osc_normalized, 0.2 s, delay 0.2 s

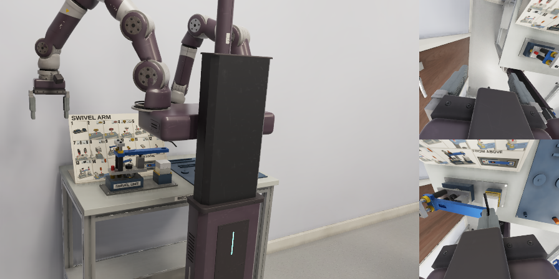R 325 6 188, -7 26 -96, 22 -94 -27, 4. L 268 475 312, 0 1 -100, 0 -100 -1, 94. Base. Camera -1060 650 551, 83 -52 -23, -51 -86 7

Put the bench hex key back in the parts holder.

[0.015, -0.288, -0.111, -0.106, -0.050, 0.231, 0.99, 0.000, 0.000, 0.000, 0.000, 0.000, 0.000, -1.00, 0.000, 0.000, 0.000]
